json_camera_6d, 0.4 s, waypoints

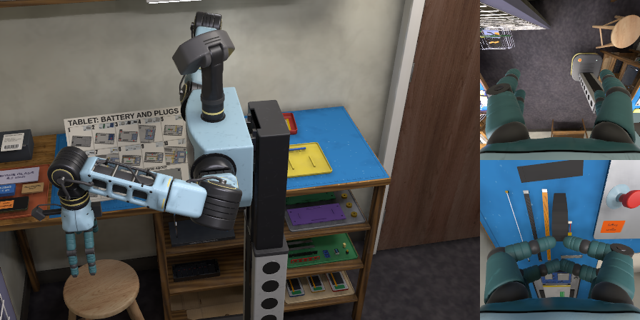R -154 -127 2405, -5 81 58, 17 58 -80, 8, tips 19 -12 109, 19 12 109, -19 5 107, -19 -6 107. L -342 195 1325, 0 81 59, -16 -58 80, 112, tips 19 66 131, 19 -66 131, -19 -66 131, -19 66 131. Base. Camera 2227, 1 -81 -59
{"right": {"position": [-0.154, -0.127, 2.405], "rotation": [0.984, -0.057, 0.170, 0.172, 0.577, -0.798], "gripper": 0.008, "thumb": [0.019, -0.012, 0.109], "index": [0.019, 0.012, 0.109], "middle": [-0.019, 0.005, 0.107], "ring": [-0.019, -0.006, 0.107]}, "left": {"position": [-0.342, 0.195, 1.325], "rotation": [-0.987, 0.089, -0.131, -0.158, -0.580, 0.799], "gripper": 0.112, "thumb": [0.019, 0.066, 0.131], "index": [0.019, -0.066, 0.131], "middle": [-0.019, -0.066, 0.131], "ring": [-0.019, 0.066, 0.131]}, "base": [0.000, 0.000, 0.000]}

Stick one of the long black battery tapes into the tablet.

{"right": {"position": [-0.145, -0.141, 2.397], "rotation": [0.983, -0.047, 0.178, 0.172, 0.580, -0.796], "gripper": 0.000, "thumb": [0.019, -0.007, 0.105], "index": [0.019, 0.004, 0.103], "middle": [-0.019, 0.000, 0.104], "ring": [-0.019, -0.001, 0.103]}, "left": {"position": [-0.342, 0.195, 1.326], "rotation": [-0.987, 0.088, -0.131, -0.158, -0.581, 0.798], "gripper": 0.112, "thumb": [0.019, 0.066, 0.131], "index": [0.019, -0.066, 0.131], "middle": [-0.019, -0.066, 0.131], "ring": [-0.019, 0.066, 0.131]}, "base": [0.000, 0.000, 0.000]}
